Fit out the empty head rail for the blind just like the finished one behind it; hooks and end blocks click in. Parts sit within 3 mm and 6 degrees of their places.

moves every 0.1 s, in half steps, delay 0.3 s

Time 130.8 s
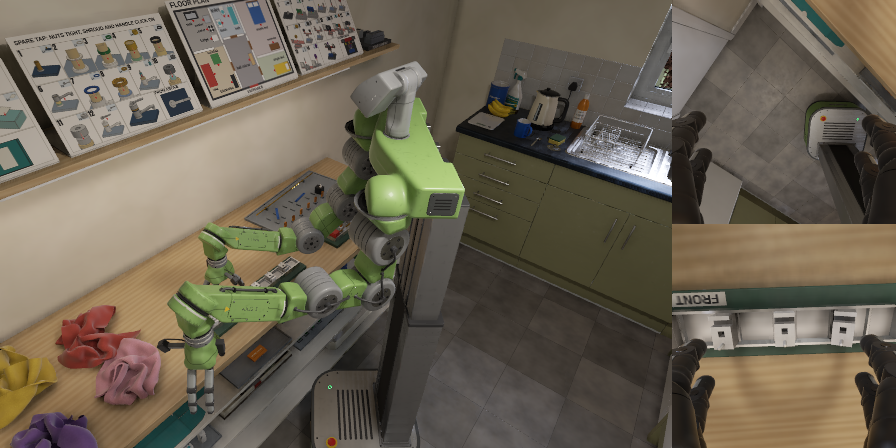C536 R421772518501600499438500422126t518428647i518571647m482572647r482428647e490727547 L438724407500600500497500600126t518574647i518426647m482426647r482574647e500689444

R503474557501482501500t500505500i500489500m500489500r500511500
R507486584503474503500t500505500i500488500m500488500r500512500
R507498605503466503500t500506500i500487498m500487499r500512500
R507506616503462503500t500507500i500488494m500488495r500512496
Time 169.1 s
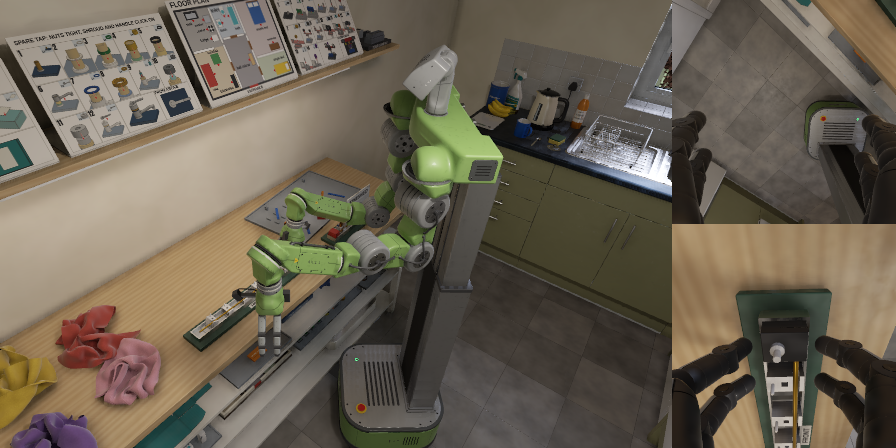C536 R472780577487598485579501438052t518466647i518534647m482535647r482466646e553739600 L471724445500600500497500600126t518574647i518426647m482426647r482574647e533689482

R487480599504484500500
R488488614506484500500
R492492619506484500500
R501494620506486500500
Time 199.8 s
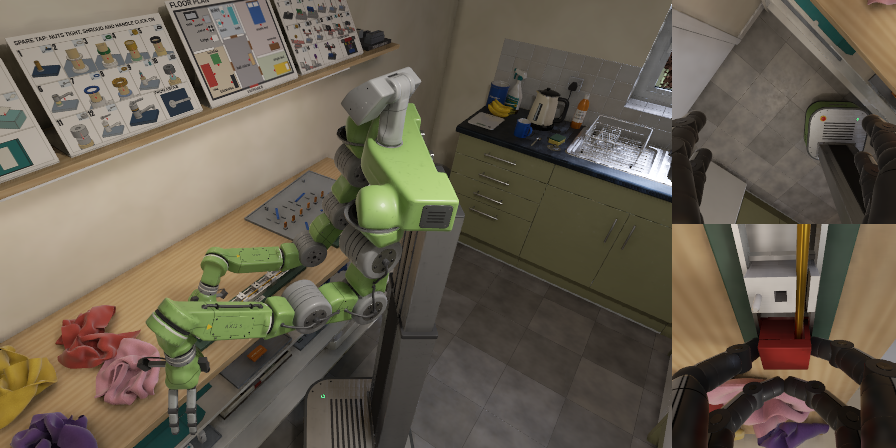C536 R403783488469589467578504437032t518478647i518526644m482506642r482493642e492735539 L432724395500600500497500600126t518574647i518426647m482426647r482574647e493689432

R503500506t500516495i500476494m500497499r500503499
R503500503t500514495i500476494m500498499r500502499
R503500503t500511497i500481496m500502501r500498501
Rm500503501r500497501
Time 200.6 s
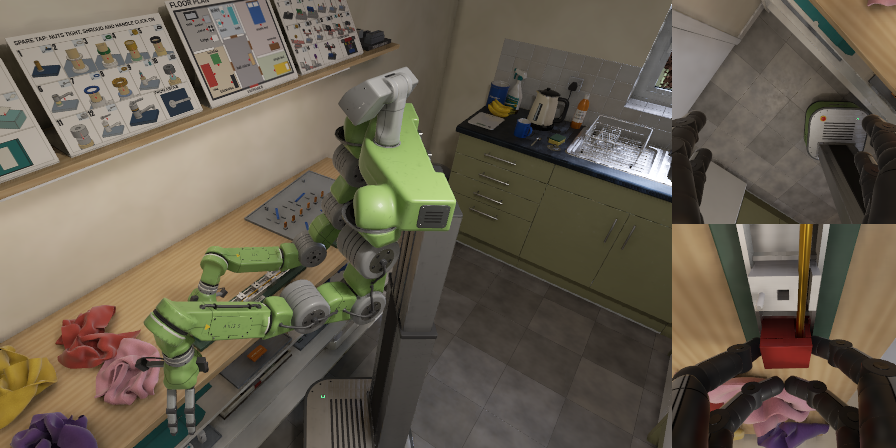C536 R403782489469590468578505438033t518478647i518526647m482508643r482491643e492735539 L431724395500600500497500600126t518574647i518426647m482426647r482574647e493688432

Rt500501500i500499500m500499500r500501500
Rt500499500i500501500m500499500r500501500
R501502501t500498500i500501500m500501500r500499500
R501502501t500498500i500502500m500502500r500498500
Rt500497500i500502500m500503500r500497500
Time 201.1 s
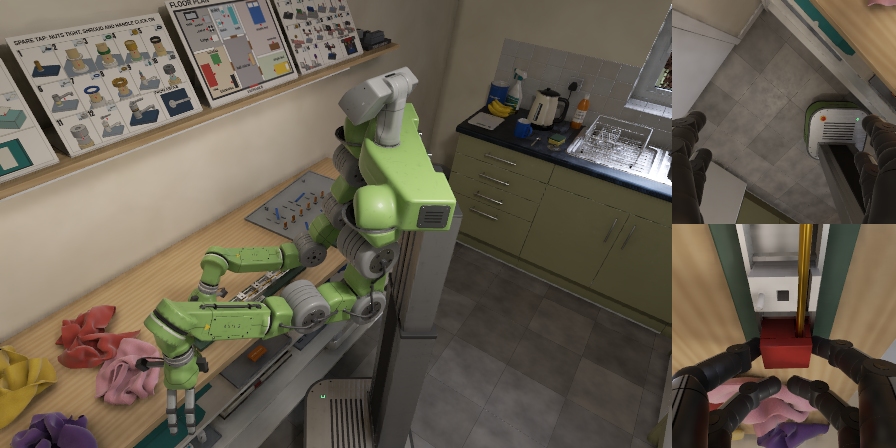C536 R403782489469590468578505438034t518477647i518527647m482510643r482490643e492735539 L431724395500600500497500600126t518574647i518426647m482426647r482574647e493688432

Rt500493499i500509500m500515502r500486502
Rt500492499i500512500m500519503r500481503
Ri500512499m500518503r500482503
Ri500503500m500512502
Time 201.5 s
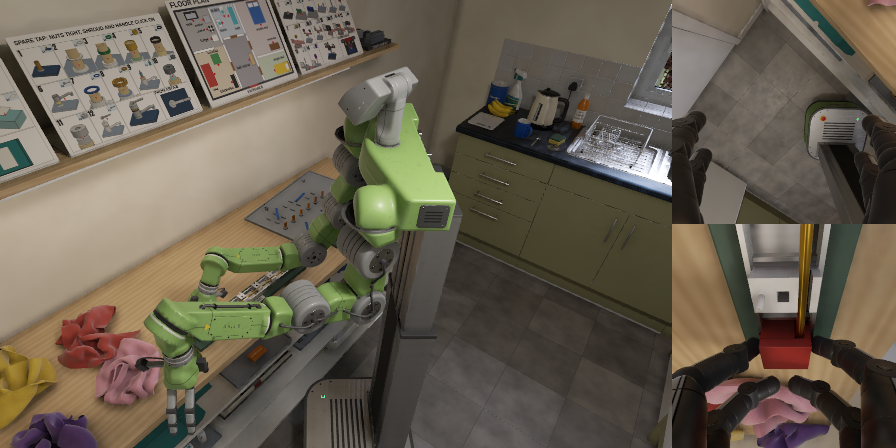C536 R403783489469590468578505438040t518474648i518530647m482511643r482488643e493735539 L431724395500600500497500600126t518574647i518426647m482426647r482574647e493688432

Ri500497500r500494501
Ri500494500
R503494503i500494500m500502500
R503488503
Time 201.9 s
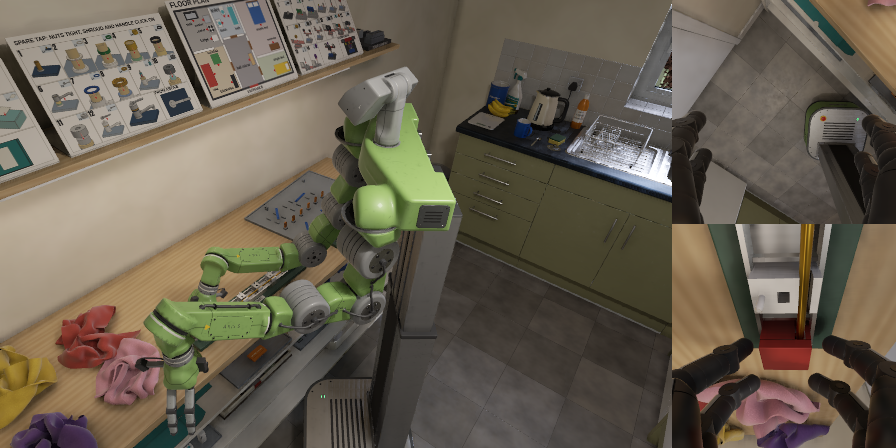C536 R403783489469590468578505438057t518467647i518540647m482531646r482469646e493735539 L431724395500600500497500600126t518574647i518426647m482426647r482574647e493688432

R503482503
R503478500
R501478501
R501484501
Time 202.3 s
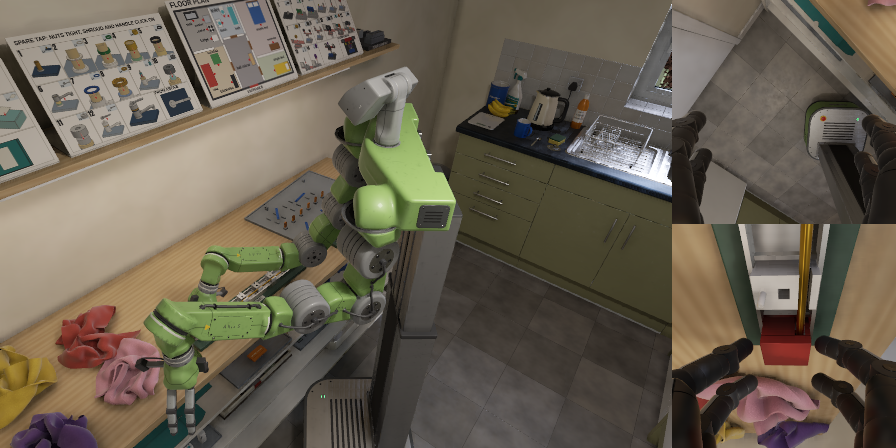C536 R403781489469590468578505438051t518467647i518534647m482533647r482468647e493735539 L431724395500600500497500600126t518574647i518426647m482426647r482574647e493688432

R501490501
hold
hold
hold
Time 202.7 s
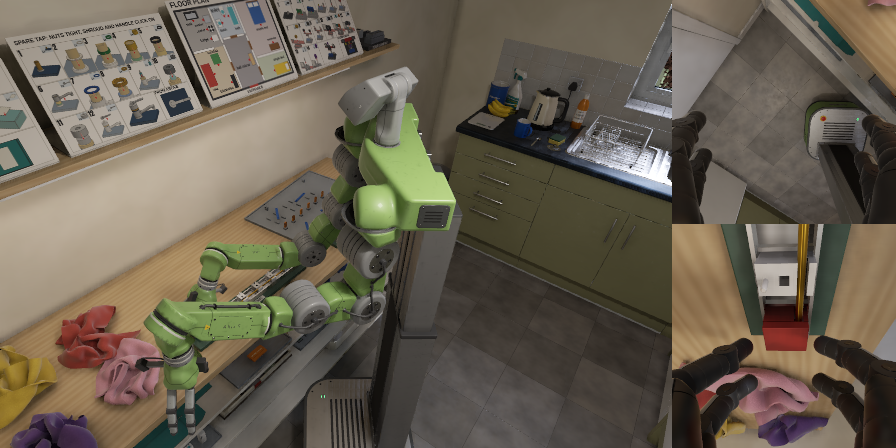C536 R403777489469590468578505438051t518467647i518533647m482533647r482468647e492735539 L431724395500600500497500600126t518574647i518426647m482426647r482574647e493688432

R503498500t500505500i500495500m500495500r500505500
R504498499
R504498499t500505500i500495500m500495500r500505500
Rt500505500i500495500m500495500r500505500
Rt500505500i500495500m500495500r500505500
Rt500505500i500495500m500495500r500505500
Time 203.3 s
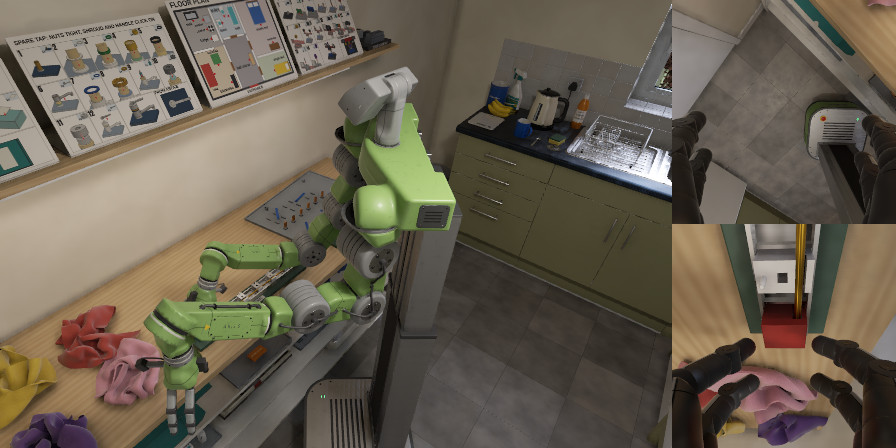C536 R403777488469590468578505438047t518469647i518532647m482531647r482469647e492734538 L431724395500600500497500600126t518574647i518426647m482426647r482574647e493688432

R503500503t500505500i500495500m500495500r500505500
R501502501t500505500i500495500m500495500r500505500
R501504501t500505500i500495500m500495500r500505500
R501506501t500505500i500499500m500495500r500505500
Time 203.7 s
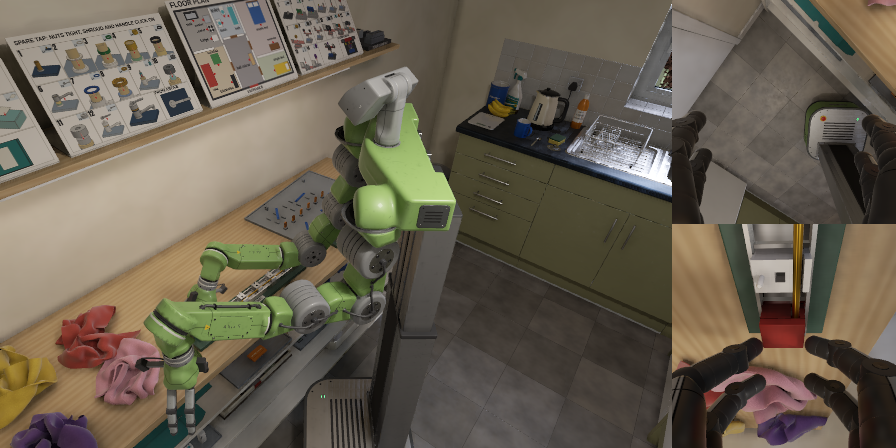C536 R403777488469590468578505438035t518475647i518526647m482525647r482475647e492735538 L431724395500600500497500600126t518574647i518426647m482426647r482574647e493689432

R503508503t500505500m500495500r500505500
R503510503t500505500m500495500r500505500
R503512503t501505500m500495500r500505500
R504514502t501501500m500495500r500505500
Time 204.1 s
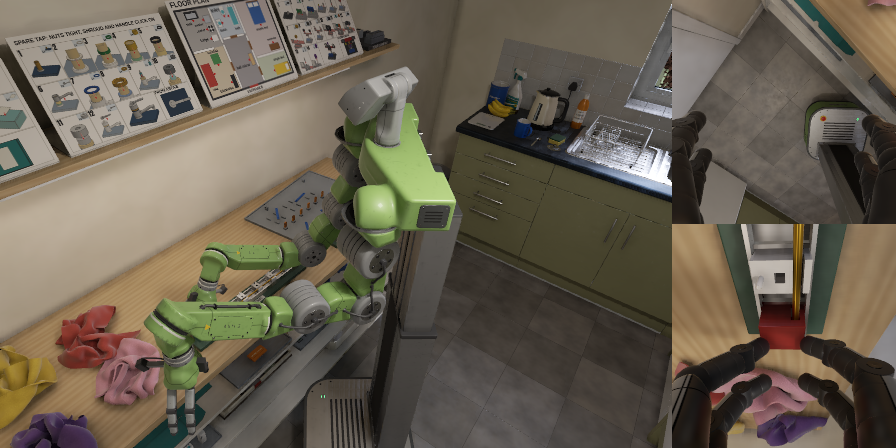C536 R403778488469590468578505438025t518481647i518522647m482520647r482481647e492735538 L431724395500600500497500600126t518574647i518426647m482426647r482574647e493689432

R504516502i500499500m500495500r500506500
Rm500495500r500506500
R501500501500500500500m500495500r500506500
Rm500495500r500506500
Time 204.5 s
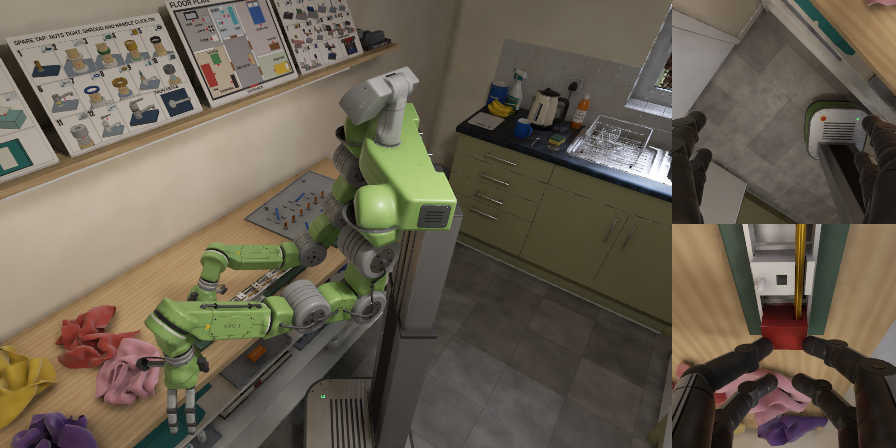C536 R403778488468589468578505438023t518484647i518523647m482514647r482486647e492735538 L431724395500600500497500600126t518574647i518426647m482426647r482574647e493689432

Rm500495500
Rt500503499i500496499m500497498r500504498
Rt500504498i500494498m500496497r500505497
hold
